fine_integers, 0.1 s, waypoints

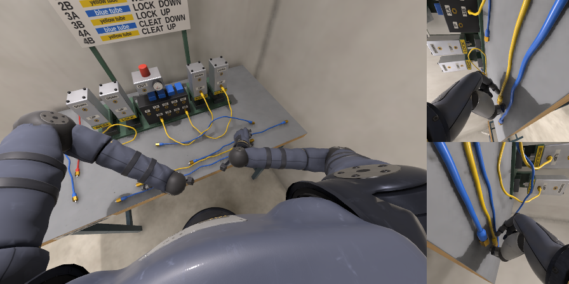R 414 -298 14, 9 -76 -64, 99 11 1, 13, tips 15 26 124, 15 66 125, 6 43 74, -10 41 66, -22 39 60. L 362 205 12, -7 76 -64, -100 -9 0, 13, tips 15 -27 124, 15 -67 126, 7 -44 75, -10 -40 66, -21 -39 60. Base. Camera 115 -20 600, 50 -16 -85, -30 -95 0
41417,-29791,1397,15938,17743,-7324,1327,1483,2647,12433,1475,6640,12536,627,4308,7395,-1014,4074,6560,-2172,3865,5999,36218,20535,1226,-17891,16414,8364,1304,1476,-2725,12417,1502,-6692,12572,660,-4366,7472,-1014,-3996,6587,-2141,-3904,6005,0,0,0

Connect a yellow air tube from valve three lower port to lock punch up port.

41357,-29825,1052,15926,17824,-7391,1329,1489,2695,12433,1459,6697,12572,618,4312,7409,-1015,4076,6562,-2156,3867,6012,36280,20507,1216,-17835,16368,8372,1309,1549,-2689,12460,1522,-6645,12518,651,-4299,7441,-1020,-4020,6552,-2106,-3836,5951,1,-1,1
